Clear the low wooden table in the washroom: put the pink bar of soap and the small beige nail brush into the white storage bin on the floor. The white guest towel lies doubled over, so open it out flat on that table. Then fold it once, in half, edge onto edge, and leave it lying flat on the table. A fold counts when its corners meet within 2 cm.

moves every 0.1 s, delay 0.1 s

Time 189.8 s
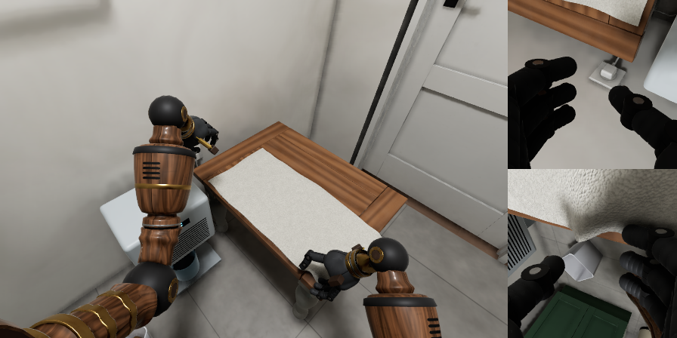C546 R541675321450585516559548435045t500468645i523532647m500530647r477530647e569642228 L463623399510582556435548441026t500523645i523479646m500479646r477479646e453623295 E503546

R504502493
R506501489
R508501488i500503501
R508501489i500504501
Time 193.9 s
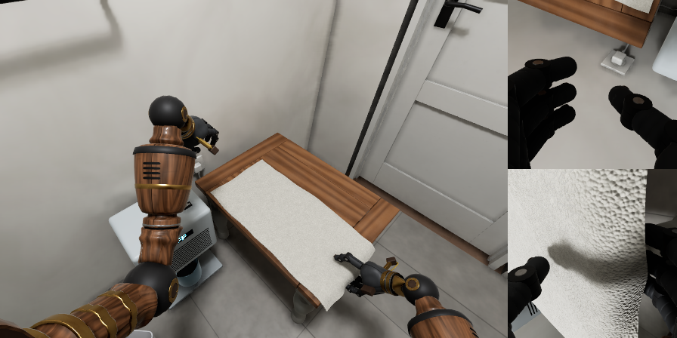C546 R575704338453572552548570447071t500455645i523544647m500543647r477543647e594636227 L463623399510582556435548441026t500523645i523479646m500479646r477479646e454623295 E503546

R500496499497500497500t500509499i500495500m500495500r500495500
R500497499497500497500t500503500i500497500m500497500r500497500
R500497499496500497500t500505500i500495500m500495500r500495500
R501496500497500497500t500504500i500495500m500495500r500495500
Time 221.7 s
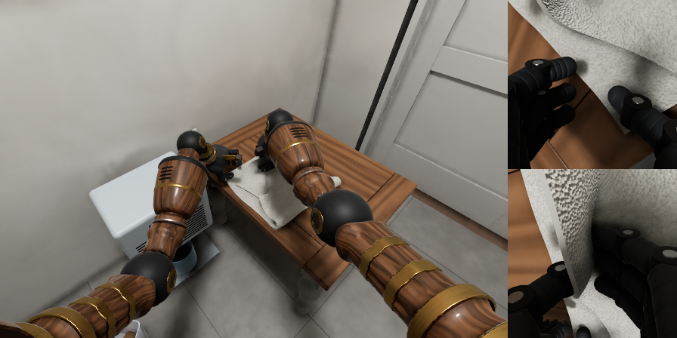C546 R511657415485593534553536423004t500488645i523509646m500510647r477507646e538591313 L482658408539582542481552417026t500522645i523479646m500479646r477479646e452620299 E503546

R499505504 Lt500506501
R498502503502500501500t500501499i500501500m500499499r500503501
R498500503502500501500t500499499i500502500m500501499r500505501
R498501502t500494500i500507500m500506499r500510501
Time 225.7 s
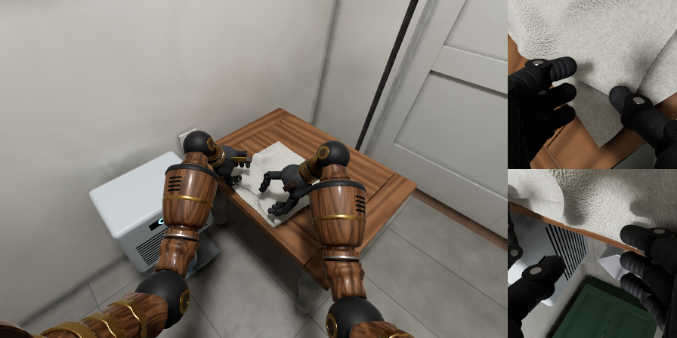C546 R514648368441580510557551436045t500468645i523531647m500531647r477531647e546628281 L490651398539582542481552417026t500523645i523479646m500479646r477479646e459625291 E503546

R497512503 L503511500
R497513503 L503513500
R497512502 L502511500
R498508502 L501508500
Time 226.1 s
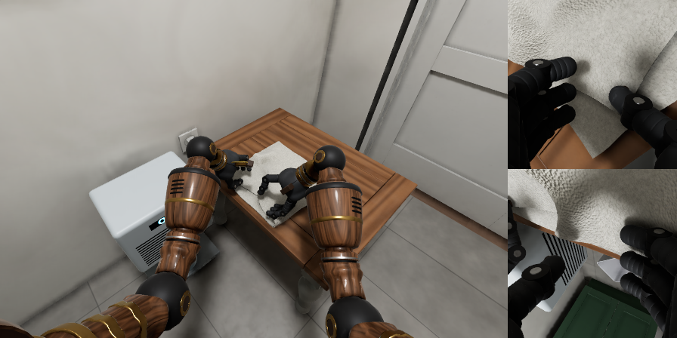C546 R513653369441580510557551436045t500468645i523531647m500531647r477531647e546628281 L491655398539582542481552417026t500523645i523479646m500479646r477479646e460625290 E503546

R499505501 L500505500
hold
L499503501
L496502503
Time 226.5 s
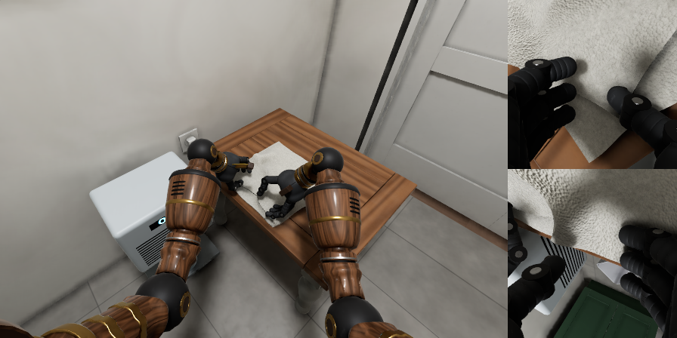C546 R512655370441580510557551436045t500468645i523529646m500531647r477531647e546628281 L491657399539582542481552417025t500521644i523479646m500479646r477479646e460626290 E503546

Ri500502501 L492502505t500502501
L487502508
L484501509500500500500t500503501
Ri500503501 L483502510
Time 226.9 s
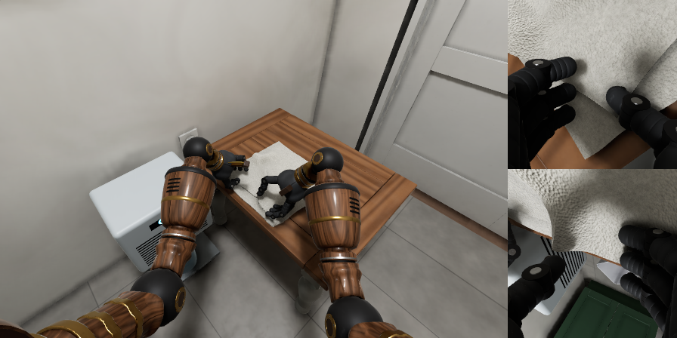C546 R512655370441580510557551436045t500468645i523529646m500531647r477531647e546628281 L487657401539582542481552417024t500521644i523479646m500479646r477479646e457625292 E503546

L483502510t500504501
L483501510
Ri500505501 L485502509
L487502508t500504501
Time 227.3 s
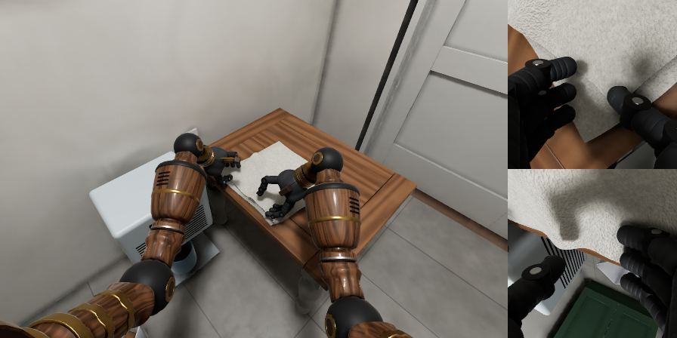C546 R512655370441580511557551436045t500468645i523528646m500531647r477531647e546628281 L481657405539582542481552417025t500522644i523479646m500479646r477479646e452623296 E503546

Ri500506502 L489502506t500504501
L492502504t500504502
R500501499i500507502 L494500503t500504502
R500496499i500507501 L496496502
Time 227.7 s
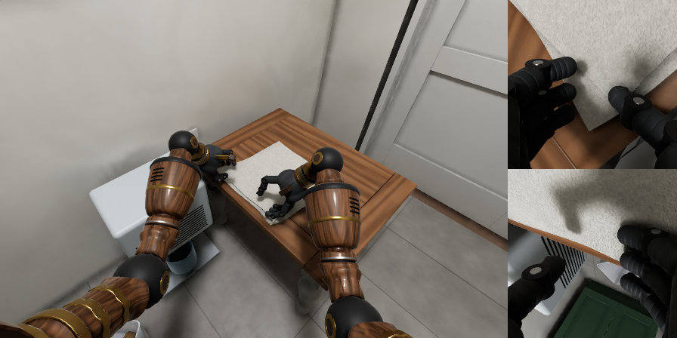C546 R512655370441580511557551436045t500468645i523528647m500531647r477531647e546628281 L477657407539582542481552416026t500522645i523479646m500479646r477479646e449621298 E503546

R501491499 L498491500
R502483499i500507500 L499483498
R504479500i500503500 L499478496t500500499
R505480500i500497499 L499477494t500498499
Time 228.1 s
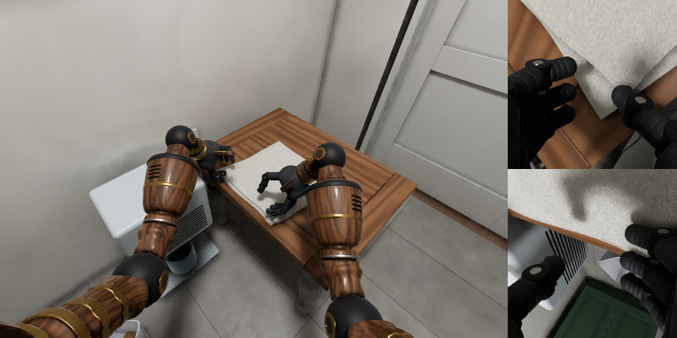C546 R513650370441580510557551436045t500468645i523535647m500531647r477531647e546628281 L476652407539582542481552417029t500526646i523479646m500479646r477479646e448621298 E503546

R505485499 L499481493t500497499
R503492499i500496499 L499490496
hold
L500500500
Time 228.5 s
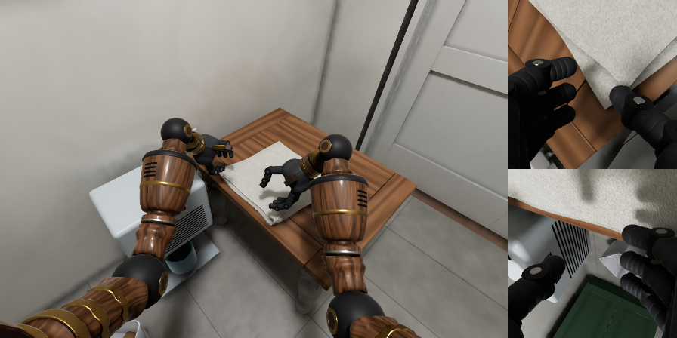C546 R514644370441580511557551436045t500468645i523532647m500531647r477531647e547627283 L476646405539582542481552417027t500523645i523479646m500479646r477479646e448622298 E503546

Ri500499500
hold
Lt500501499i500498500m500498500r500498500
L500501501497496498500t500502499
L501502503494492496500
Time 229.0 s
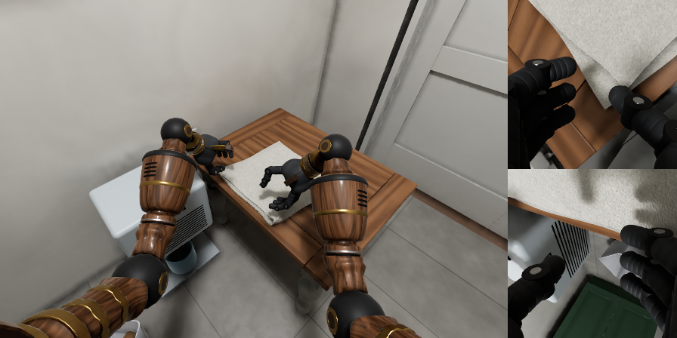C546 R514645370441580510557551436045t500468645i523531646m500531647r477531647e547627283 L476646405539582542481552417027t500523645i523479646m500479646r477479646e448621298 E503546

L501503504492489495500t500504500i500497500m500496500r500496500
L501504503492488495500t500503500m500498500r500498500
L500505503492489494500t500505500i500495500m500495500r500495500
R500499500 L500504504492489494500t500502500i500498500m500498500r500498500
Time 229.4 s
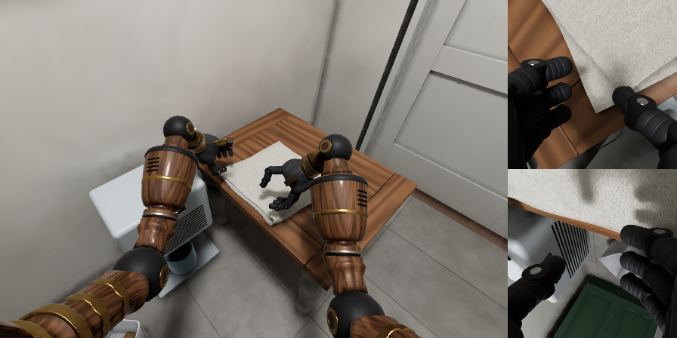C546 R514645370441580510557551436045t500468645i523531646m500531647r477531647e547627283 L476648406539584538500542409033t500526645i523475646m500475647r477475646e449619300 E503546

L500504504491488495500t500505500i500495500m500495500r500495500
L501504503491488495500t500502500i500498500m500498500r500498500
L501503503492489495500t500506500i500494500m500494500r500494500
L500504503492489495500t500502500i500498500m500498500r500498500
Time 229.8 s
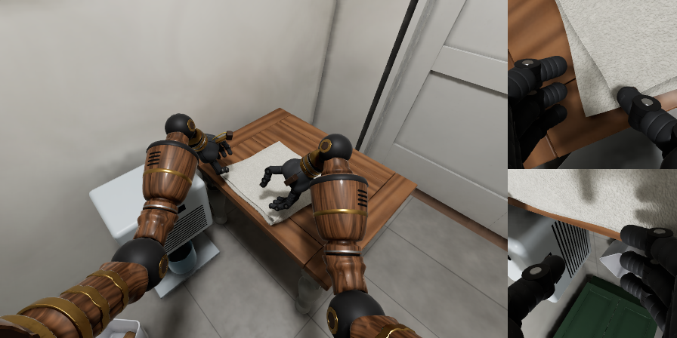C546 R514644370441580510557551436045t500468645i523531646m500531647r477531647e547627283 L476650408539585535517530406041t500530645i523471646m500471647r477471646e448616303 E503546

L500505503493489495500t500506500i500495500m500495500r500495500
L500506501494491495500t500502500i500498500m500498500r500498500
L500507500494492496500t500506500i500495500m500495500r500495500
L499507500494492496500t500502500i500498500m500498500r500498500
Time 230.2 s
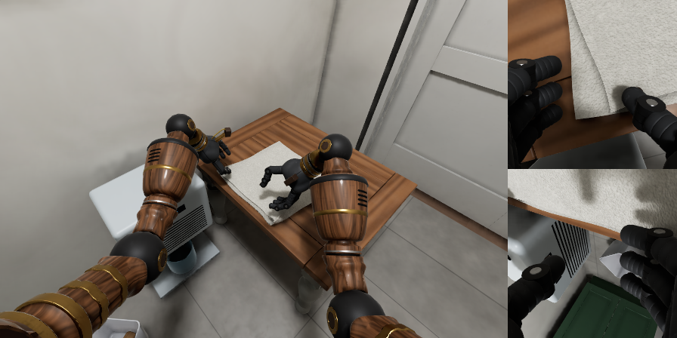C546 R514644370441580510557551436045t500468645i523531646m500531647r477531647e547627283 L477652409541586531534518408049t500534645i523467646m500468647r477467646e448614306 E503546

L500507500494491496500t500505500i500495500m500495500r500495500
L500507500494492497500
L500508500496495498500
L499510500
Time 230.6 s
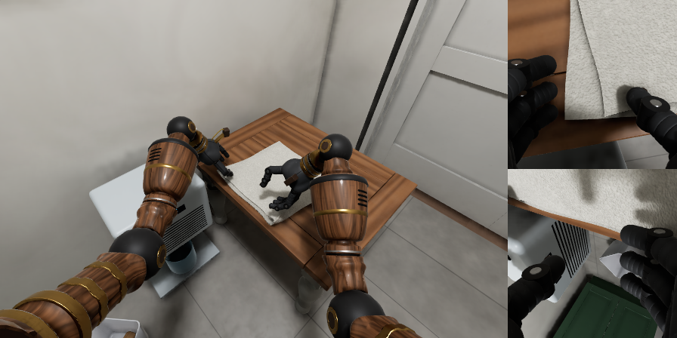C546 R514644370441580510557551436045t500468645i523531646m500531647r477531647e547627283 L477656409542586528547506412057t500538645i523463646m500463647r477463646e447613307 E503546

L500510499500499499500
L500507500
L500504500
L500504500
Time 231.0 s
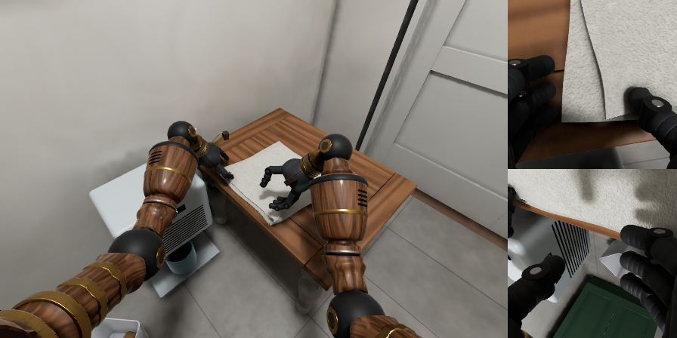C546 R514644370441580510557551436045t500468645i523531646m500531647r477531647e547627283 L477659409542586528548505413059t500539645i523462646m500462647r477463646e447613307 E503546

Lt500501500r500499501
L500504499
Lt500501501r500498501
hold
Lt500499501i500502500m500502500r500500501
L500504500499501500500t500497500r500501501
L499504500499502499500t500491499i500504500m500505500r500504500
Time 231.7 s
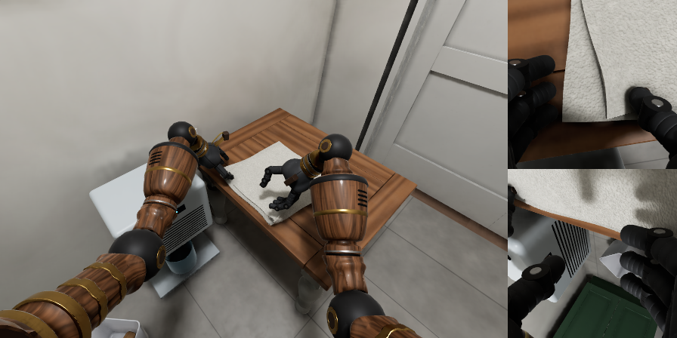C546 R514644370441580510557551436045t500468645i523531646m500531647r477531647e547627283 L477659409542586529548506413060t500540645i523462646m500462647r477463646e447613307 E503546

L498504501t500483496i500508499m500508499r500509499
L499504501499502499500t500476494i500512498m500512498r500513498
L499504500t500477493i500514498m500513498r500515498
L499503499499502499500t500486497r500513499
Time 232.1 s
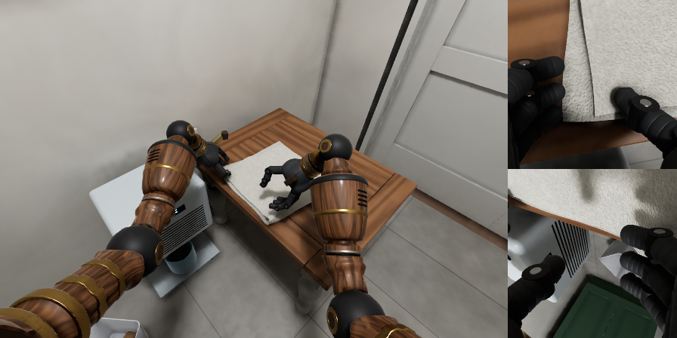C546 R514644370441580510557551436045t500468645i523531646m500531647r477531647e547627283 L476659410543586528546506411033t500523642i523472645m500472645r477469645e446612308 E503546

L499503500500503499500t500495500i500506500m500506500
R500500500 L499503500500503500500t500502503r500506501
L500503500499502500500t500505503i500500501m500500501r500503501
L500503500499502500500t500507503i500498501m500498501r500500501
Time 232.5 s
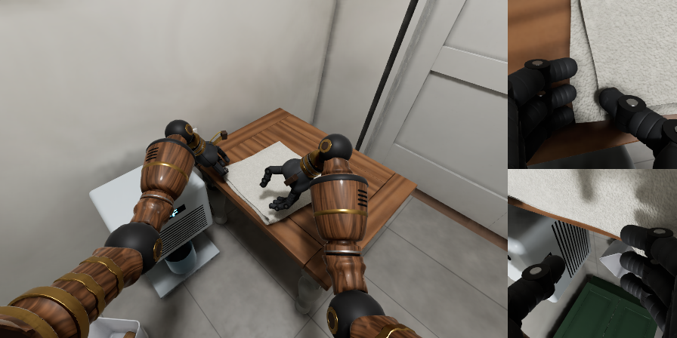C546 R514644370441580510557551436045t500468645i523531646m500531647r477531647e547627283 L475659410544586527543506410018t500515641i523479645m500480645r477478645e446611309 E503546

L500503500500503499500t500511503i500495501m500495501r500496501
L499503500t500510503i500495501m500495501r500495502
Lt500508502i500496501r500493502
L500503500500501500500t500506501r500492503
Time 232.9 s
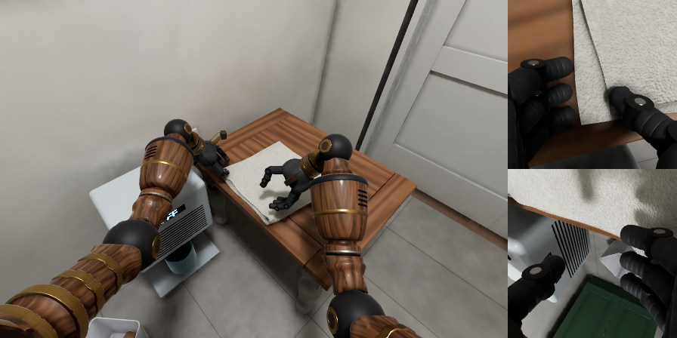C546 R514644370441580510557551436045t500468645i523531646m500531647r477531647e547627283 L475659411545585526540506409030t500523644i523476646m500476646r477480644e445610310 E503546

Lr500491503
Lt500504500r500490503
Lr500489503
Lt500503500r500489503
L500501499t500502501r500489503
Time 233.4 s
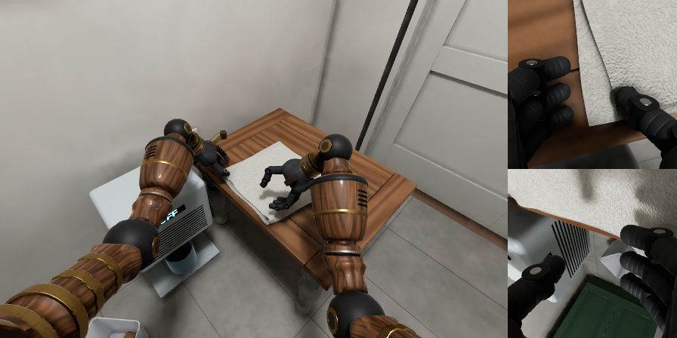C546 R514644370441580510557551436045t500468645i523531646m500531647r477531647e547627283 L475659411545585526540507408037t500529645i523474646m500474646r477477645e445609310 E503546

L500497499r500489503
L500490500
L500482500t500499500r500499500
L500483500t500498499r500506498
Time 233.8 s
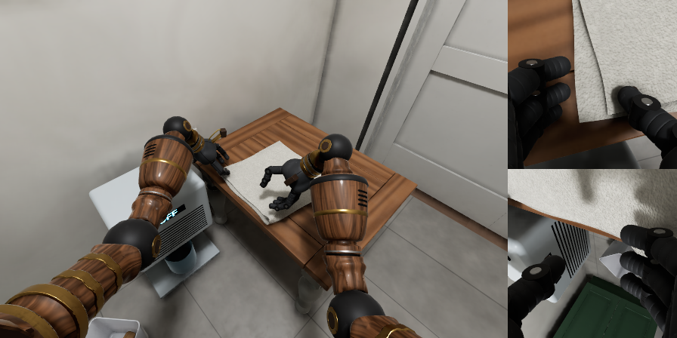C546 R514644370441580510557551435045t500468645i523531646m500531647r477531647e547627283 L475656410545585525540506408039t500530645i523474646m500474646r477466648e445609310 E503546

Lr500507498
Lt500498500
hold
Lt500501500i500498500m500498500r500499500
L501500499499499500500r500499500
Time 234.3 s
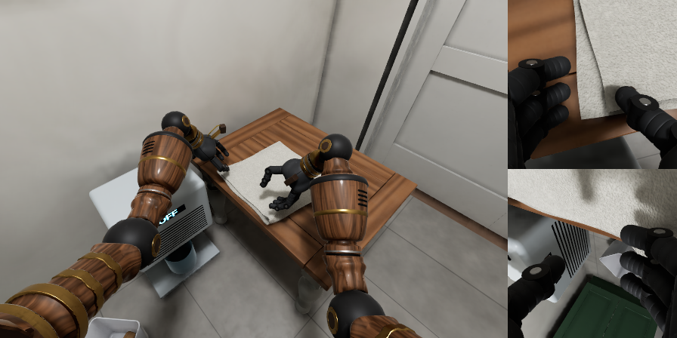C546 R514644370441580510557551436045t500468645i523531646m500531647r477531647e547627283 L475653410546585525539506408036t500528645i523474646m500474646r477473647e445609310 E503546

L502501498498497501500m500498500
L502502498498497502500t500503500i500497500m500497500r500498500
L502503498498497502500t500502500i500498500m500498500
L503503498498496502500t500504500i500496500m500496500r500496500
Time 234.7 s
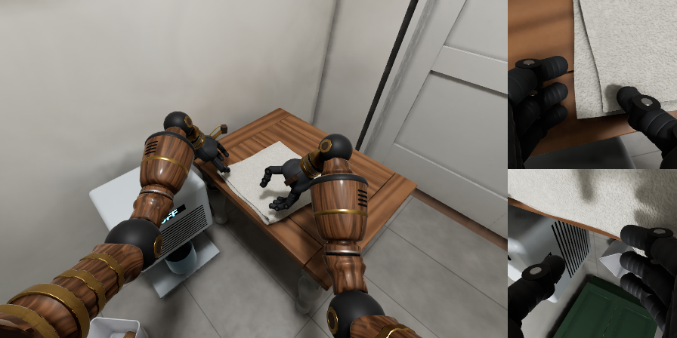C546 R514644370441580510557551436045t500468645i523531646m500531647r477531647e547627283 L475654410543587525543505410041t500530645i523471646m500471646r477471647e446609310 E503546

L503503498498496502500t500502500i500498500m500498500r500498500
L503502498498496502500t500505500i500495500m500495500r500495500
L502503498498496502500t500502500i500498500m500498500r500498500
L502506499t500505500i500495500m500495500r500495500
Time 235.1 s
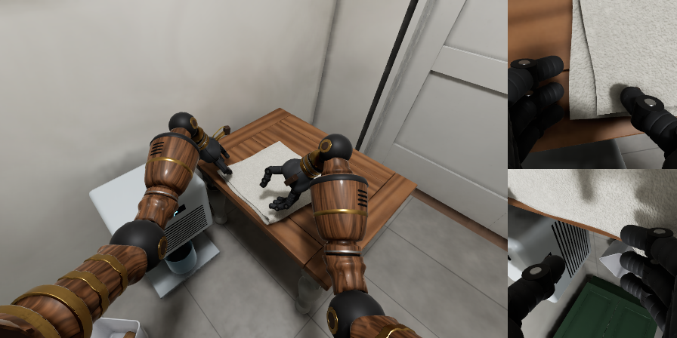C546 R514644370441580510557551436045t500468645i523531646m500531647r477531647e547627283 L477655409539589525548503412048t500533645i523468646m500468646r477468647e448610309 E503546

L501509499i500497500m500497500r500497500
L500509499
L500507500
hold
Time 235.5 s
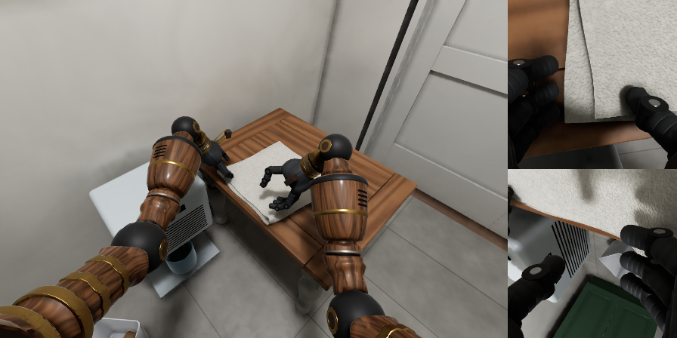C546 R514644370441580510557551436045t500468645i523531646m500531647r477531647e547627283 L477659409538589524549503413054t500537645i523465646m500465646r477465646e449610309 E503546

L500502500
hold
L500502499499500500500r500498500
Lr500498501
Lr500498501
Lr500497501
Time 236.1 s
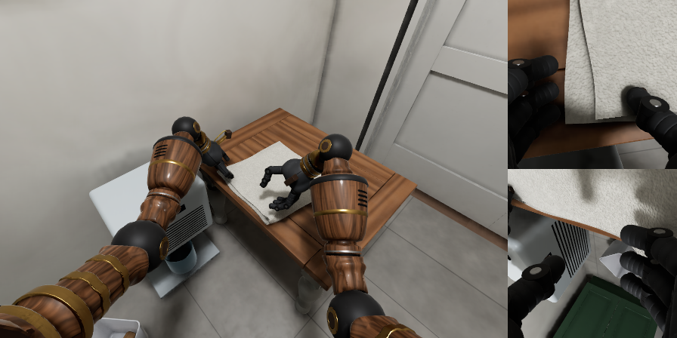C546 R514644370441580510557551436045t500468645i523531646m500531647r477531647e547627283 L477659409538589524549503413055t500537645i523465646m500465646r477465646e449610309 E503546

L500503499501500501500t500501500
L501503499503500503500t500499500i500501500m500501500r500500501
L500503500t500497500r500501500
L499502501501501501500t500492499i500504500m500504500r500504500
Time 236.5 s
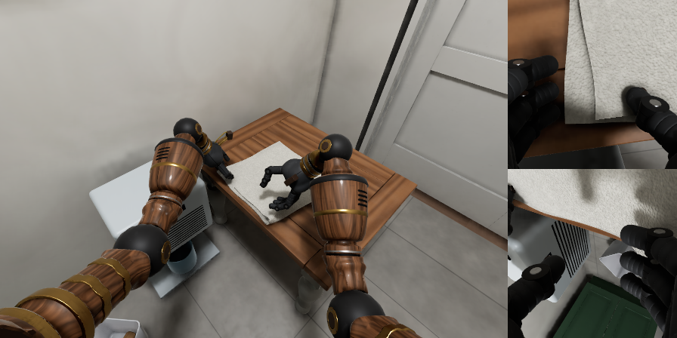C546 R514644370441580510557551436045t500468645i523531646m500531647r477531647e547627283 L477659409536590526549506413054t500537645i523465646m500465646r477465646e450611308 E503546

L498502501500502500500t500483497i500509499m500509499r500509499
L498502502500502500500t500475494i500513498m500513498r500513498
L498502502500502500500t500473491i500515497m500515497r500516497
L498502501500502500500t500478492i500514497m500514497r500516497
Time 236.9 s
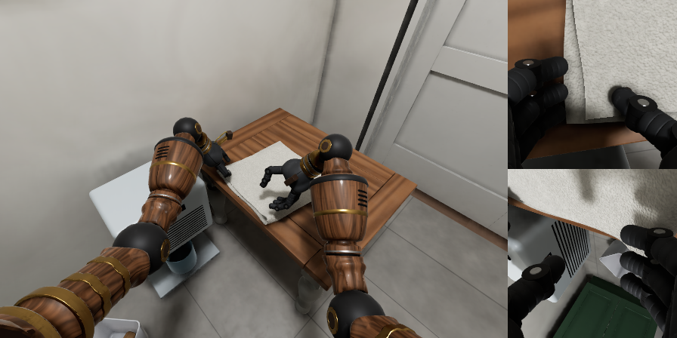C546 R514644370441580510557551436045t500468645i523531646m500531647r477531647e547627283 L476659410536590526547507412029t500521642i523474645m500475645r477472646e449611309 E503546

L498502501501502500500t500489497i500509499m500509499
L499501501501503500500t500499502r500506500
L499501501500503500500t500505504i500500501m500500501r500501501
L498501501500503500500t500510506i500496502m500496502r500498502
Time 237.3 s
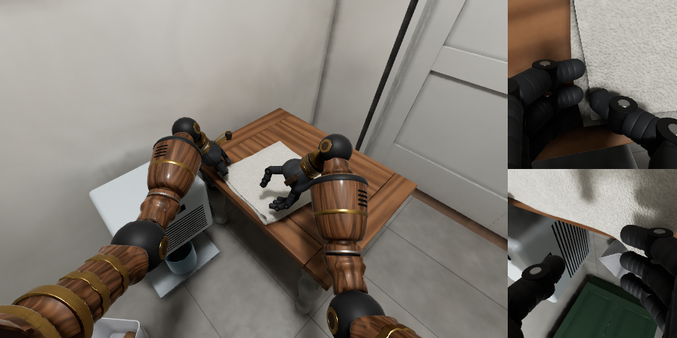C546 R514644370441580510557551436045t500468645i523531646m500531647r477531647e547627283 L476660410536589526544508410004t500507637i523485644m500485644r477484643e449610309 E503546

L498501501500503500500t500515506i500493503m500493503r500493503
L498501501500502500500t500514505i500493502m500493502r500491503
L499501501501502500500t500513503r500490503
Lt500511502r500490503
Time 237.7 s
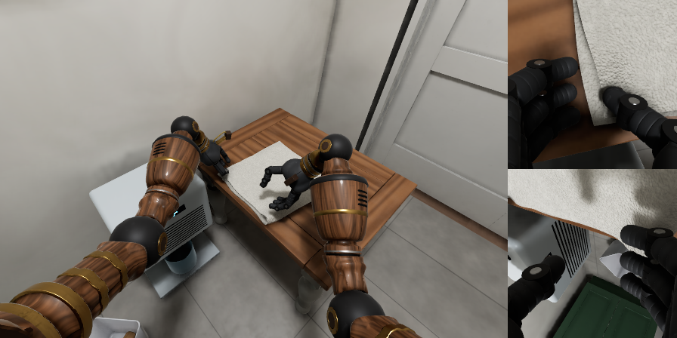C546 R514644370441580510557551436045t500468645i523531646m500531647r477531647e547627283 L475660411537589525540509409023t500519644i523479646m500479646r477482645e448608311 E503546

L499502500500500500500t500510502r500491503
hold
Lt500507502
hold
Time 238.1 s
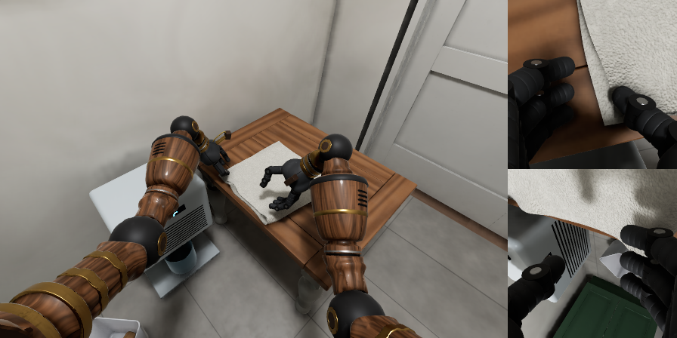C546 R514644370441580510557551436045t500468645i523531646m500531647r477531647e547627283 L475659411537589525539510408031t500526645i523477646m500477646r477477647e448608311 E503546

Lt500504501
Lr500495501
L500502499t500503501r500496501
L500498499t500502501
L500492500
L500482500t500501500r500502499
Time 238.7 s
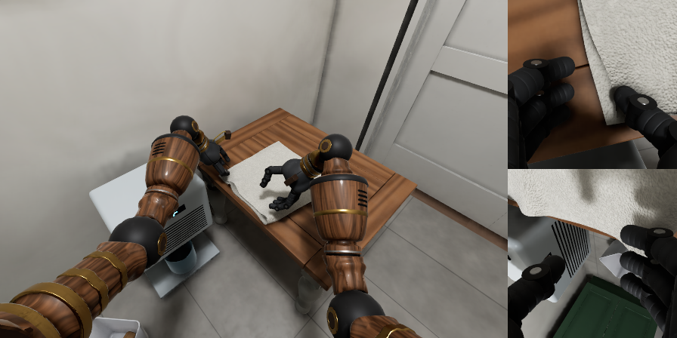C546 R514644370441580510557551436045t500468645i523531646m500531647r477531647e547627283 L475659411537589525539509409032t500527645i523477646m500477646r477474647e448608311 E503546

L500478500t500499500r500504499
L500486500t500497499r500504499
Lt500497499
Lt500497499
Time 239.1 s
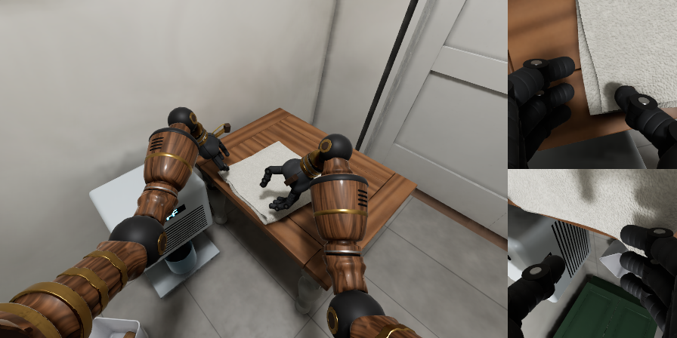C546 R514644370441580510557551436045t500468645i523531646m500531647r477531647e547627283 L475652411537589525539510409033t500528646i523477646m500477646r477476647e448608311 E503546

hold
R500499500501498500500t500497500i500503500m500503500r500502500 L500496500
R501498501503493497500 L498488499
R502497501504488494500t500495500i500505500m500505500r500505500 L496477498
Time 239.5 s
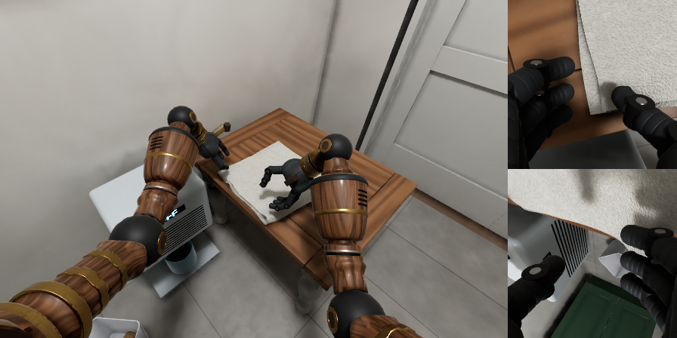C546 R514644370441580510559551438047t500467645i523532646m500531647r477532647e547627283 L475651411537589525539509408030t500525645i523477646m500477646r477477647e448608311 E503546

R503496502505486494500 L495466498
R504497503505486494500t500495500i500505500m500505500r500505500 L494457498
R506498505505486494500t500495500i500504500m500504500r500504500 L493451497
R507499505505486494500t500495500i500505500m500505500r500505500 L492449497
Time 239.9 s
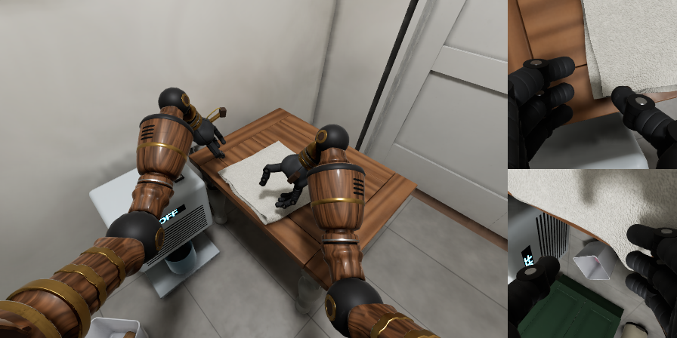C546 R516643371447585504575549456056t500463645i523536646m500536647r477536647e546624287 L472635410537589525539510409030t500525645i523477646m500477646r477477647e447607312 E503546

R509499506505486493500t500495500i500505500m500505500r500505500 L492451497
R510500506505486493500t500495500i500505500m500505500r500505500 L494456498
R510501507505486494500t500495500i500505500m500505500r500505500 L495467498
R510502507505486494500t500495500i500505500m500505500r500505500 L496477499
